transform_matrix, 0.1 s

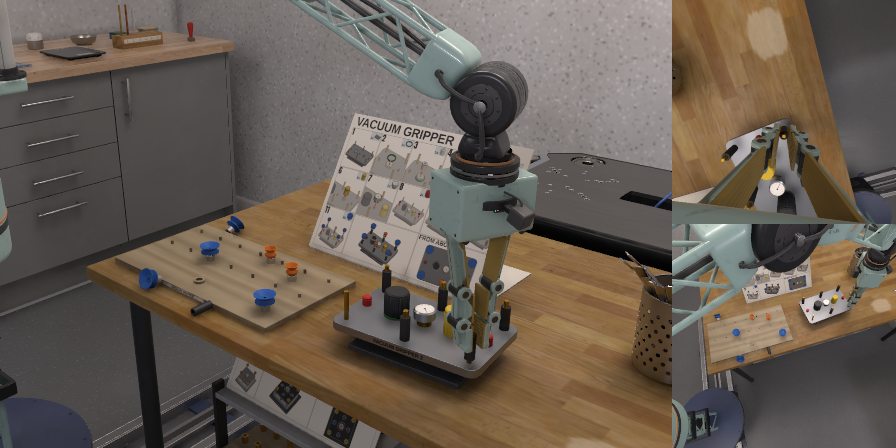R 1052 324 101, 0 0 -100, -42 -91 0, 15. Base. Camera 1532 -523 650, -61 70 -37, 75 66 0
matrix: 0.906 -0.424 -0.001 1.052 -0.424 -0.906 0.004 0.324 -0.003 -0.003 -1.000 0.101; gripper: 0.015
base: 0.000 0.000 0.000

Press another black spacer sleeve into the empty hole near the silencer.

matrix: 0.906 -0.424 0.000 1.052 -0.424 -0.906 0.005 0.324 -0.002 -0.004 -1.000 0.095; gripper: 0.007
